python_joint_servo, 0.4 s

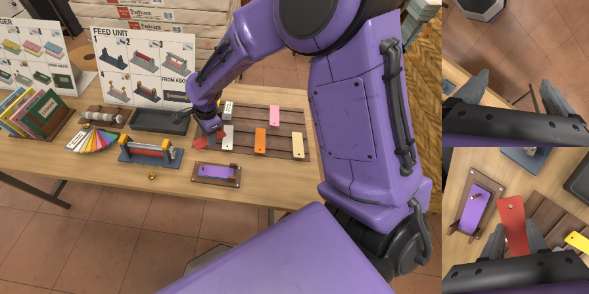R joints 144 -2 11 107 4 -43 111, 484 -172 88, 0 0 -100, 100 10 0, 39. L joints 170 -10 -36 119 36 -70 -24, 371 416 253, 0 0 -100, 0 100 0, 94. Torso joints 717. Base. Head -27 56. Camera 114 -32 617, 50 -25 -83, -45 -89 0
right.servo_j([2.510, -0.031, 0.187, 1.866, 0.061, -0.754, 1.944])
right.gripper.move(0.039)
left.servo_j([2.960, -0.172, -0.631, 2.075, 0.621, -1.218, -0.422])
left.gripper.move(0.094)
torso.move(0.717)
base.move(0.000, 0.000, 0.000)
head.move(-0.471, 0.979)

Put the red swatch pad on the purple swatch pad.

right.servo_j([2.620, -0.122, 0.186, 2.024, 0.194, -0.674, 2.201])
right.gripper.move(0.034)
left.servo_j([2.960, -0.172, -0.631, 2.076, 0.621, -1.217, -0.423])
